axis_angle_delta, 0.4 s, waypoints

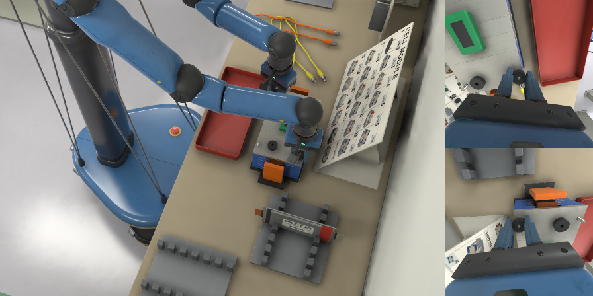R 632 -176 120, 0 0 -100, -100 -9 0, 26. L 513 6 120, 0 0 -100, -91 41 0, 27. Base. Camera 704 -1035 1677, -16 46 -87, 95 31 -2

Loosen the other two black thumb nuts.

right position: 0.0 0.1 0.1; rotation: 0.00 0.00 1.00 50.7; gripper: 0.0
left position: 0.1 0.0 0.1; rotation: 0.01 0.00 1.00 50.8; gripper: 0.0
base: 0.0 0.0 0.0
